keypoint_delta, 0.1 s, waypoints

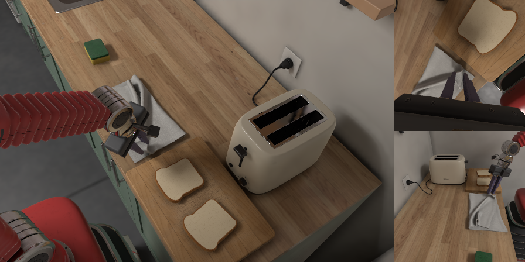R -113 849 569, 15 94 30, -43 34 -84, 23. Camera 891, 4 80 59, 100 -5 0

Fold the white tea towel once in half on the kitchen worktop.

R483455513504503490497501494
